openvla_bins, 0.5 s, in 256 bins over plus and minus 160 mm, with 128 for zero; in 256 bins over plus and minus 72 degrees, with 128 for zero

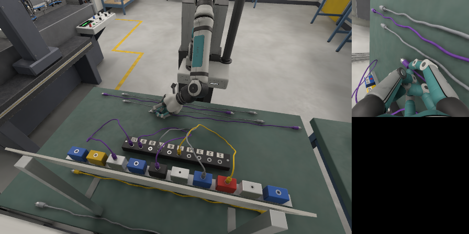R -92 -27 835, -74 36 57, 45 89 1, 21, tips 0 23 109, 8 -4 144, -16 -18 82, -6 6 144, -23 -8 146. Base. Camera 619, 0 -66 -75

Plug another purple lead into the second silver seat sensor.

128 124 119 126 129 128 31 128 128 128 131 128 130 128 128 128 128 130 129 128 128 128 128 128 128
